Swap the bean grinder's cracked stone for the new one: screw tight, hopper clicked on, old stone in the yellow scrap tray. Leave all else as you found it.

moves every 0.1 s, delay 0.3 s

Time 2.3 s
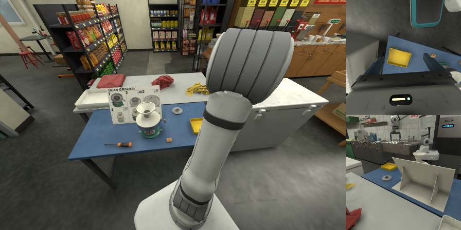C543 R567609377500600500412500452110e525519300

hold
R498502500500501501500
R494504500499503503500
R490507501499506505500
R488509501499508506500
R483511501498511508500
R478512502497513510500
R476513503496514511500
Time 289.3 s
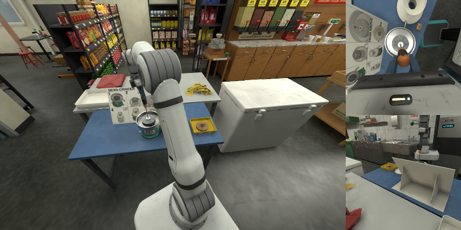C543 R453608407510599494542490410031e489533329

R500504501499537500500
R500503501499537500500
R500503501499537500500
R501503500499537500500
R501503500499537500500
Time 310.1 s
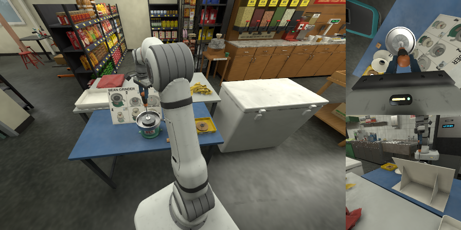C543 R455606409490600500412491547031e496528324

R499500499500450500500
R498500499500449500500
R498500500500449500500
R499500500500450500500
R500500499500450500500
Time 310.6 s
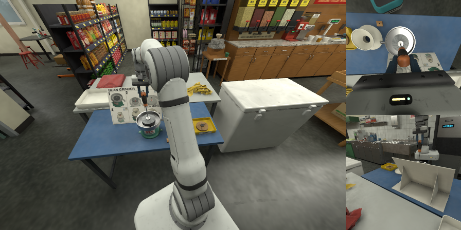C543 R454606409493600493406491468031e494530328

R499499498500449500500
R499499498500449500500
R500500498500449500500
R501500498500450500500
R501499498500450500500
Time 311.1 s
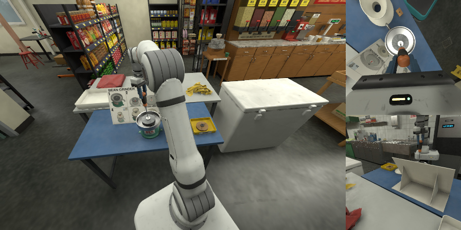C543 R453606408502600490475491404031e491533330

R501499498500449500500
R501500499500449500500
R501499499500450500500
R501499499500450500500
R502499499500449500500
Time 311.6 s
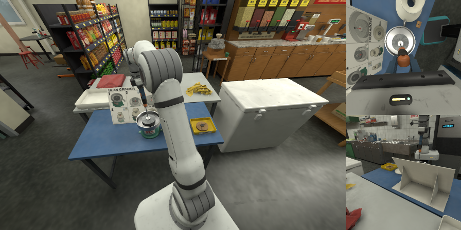C543 R453607407509599494553491416031e490532328

R502500499500449500500
R501499500500450500500
R501499500500454500500
R501499500500471500500
R500499500500488501500
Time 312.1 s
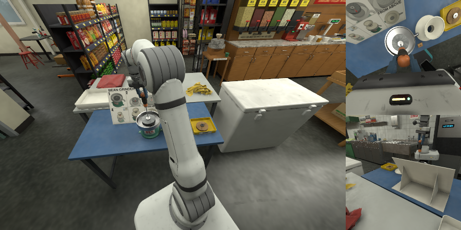C543 R454607406510599503599491489031e491530324

hold
R500500500500500500500
hold
hold
R501501500
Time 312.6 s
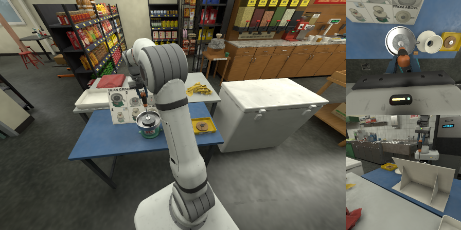C543 R454606406508600506597491524031e492528322

R501503500
R501504499500501500500
R500503499500502500500
R500502500500504500500
R500503500500507500500
R500503500500515500500
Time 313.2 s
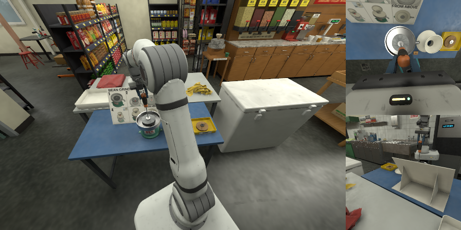C543 R455608406508600506597491523031e492528322

R500504499500523499500
R499504500500530499500
R499504500500535499500
R499504501499537500500
R500504501499537500500
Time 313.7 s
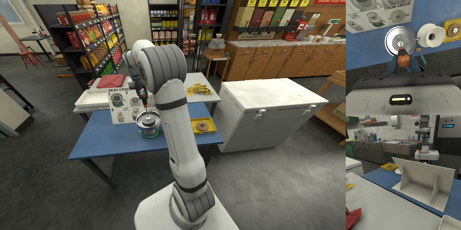C543 R454608406509599505600491498031e492529324

R500504501500537500500
R500504500500537499500
R500504500500537499500
R500504501499537499500
R500505501499537500500
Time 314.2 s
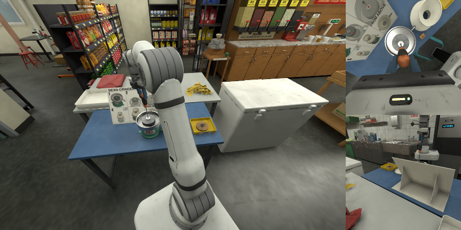C543 R453608407509600498574491433031e490531327

R500505501499537500500
R500505500500538500500
R500505501499538499500
R500505501499537500500
R500505501499537500500
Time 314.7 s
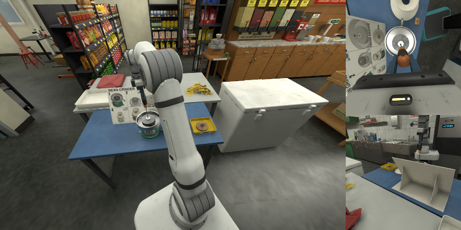C543 R453608407506600493525491404031e490532330

R500505501500537500500
R499505501499535500500
R500505501499523500500
hold
hold
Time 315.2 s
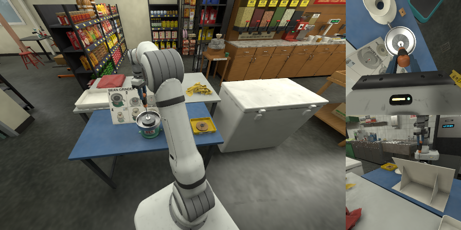C543 R453608408501600491461492408031e491533331

hold
R500505500499515500500
R500505500499529500500
R501505500499536500500
R501505501499537500500
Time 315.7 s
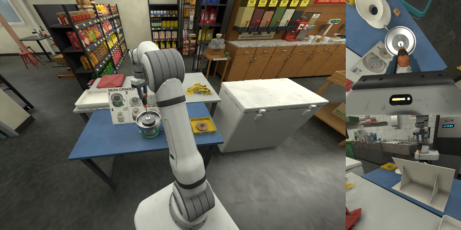C543 R453608409499600490443491418031e492533330

R500505500499537500500
R500505500500537500500
R500505500500537500500
R501505500499538501500
R501505501499538501500
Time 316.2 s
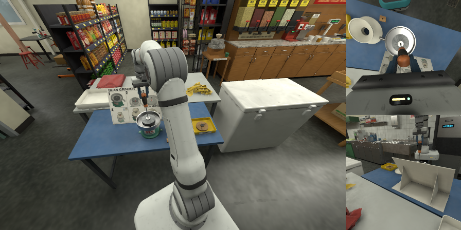C543 R454608409493600493408491463031e493531329

R500505501499537500500
R500505500500537500500
R501505500500537500500
R501505499500537501500
R500505500500537500500
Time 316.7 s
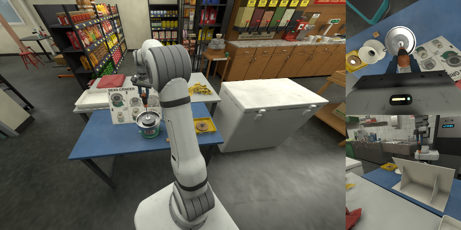C543 R454608409491600498404491527031e495530327

R500505500500537500500
R501505500500537500500
R501505500500537501500
R500505500500535500500
R500505500500523500500
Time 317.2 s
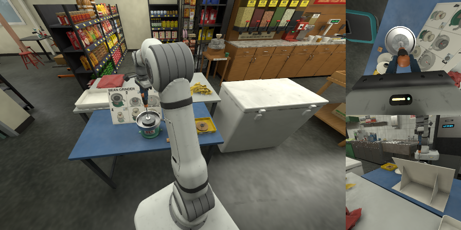C543 R455608409491600505440491580031e496528323

hold
hold
hold
R499503500500498500500
R499501500500497500500
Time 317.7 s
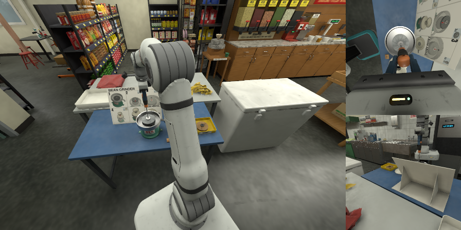C543 R456608408493599508476491597031e496527321

R500499500
R500497500500499500500
R500495500
R500494500500496500500
R500496501500480500500
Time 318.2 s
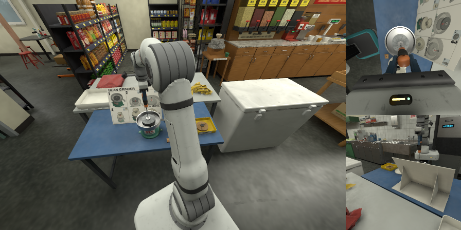C543 R456608408493599508473491596031e496527321

R500499501500462500500
R499500501500452500500
R499500501500450500500
R499499501500449500500
R499500501500449500500
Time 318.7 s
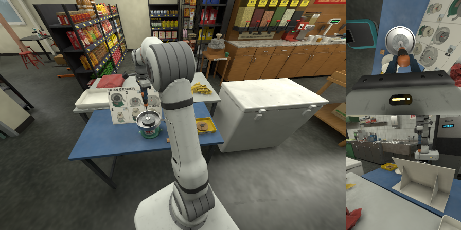C543 R456607408491599505441491580031e496527322

R498500500500449500500
R498500499500450500500
R498500498500450500500
R499500499500449500500
R499500499500449500500
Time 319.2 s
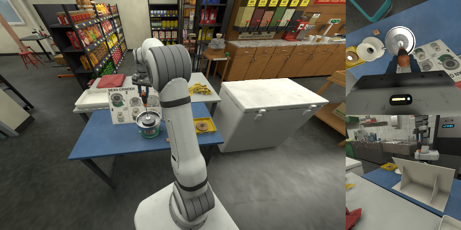C543 R454606409491599496400491503031e495529326

R499500499500450500500
R499500498500450500500
R499499498501449500500
R499499498501449500500
R500499499500449500500
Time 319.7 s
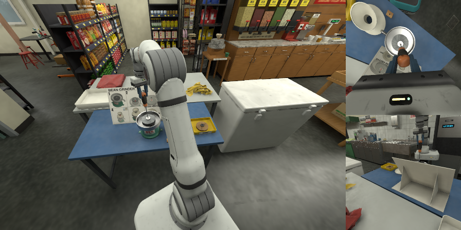C543 R453607408497599490435491424031e493532330

R500500499500450500500
R501500499500450500500
R501499498500449500500
R501499498500449500500
R501499499501450500500
